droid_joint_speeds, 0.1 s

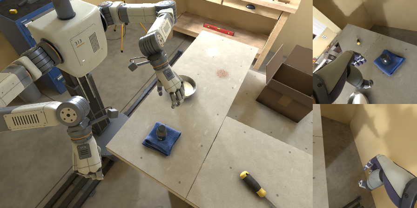R joints 121 66 -110 105 -112 88 -100, 560 -410 1222, 0 1 -100, 73 -69 -1, 22, tips 15 21 124, 15 72 126, 6 44 74, -10 40 66, -21 39 59. L joints 102 12 -84 83 -110 79 -124, 610 -62 1245, 0 0 -100, -96 29 0, 64, tips 15 -7 124, 21 -86 126, 4 -86 125, -12 -86 122, -27 -89 109. Torso joints 811. Base. Camera 828 -480 1853, -32 50 -81, 85 53 -1

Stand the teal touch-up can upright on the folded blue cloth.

done
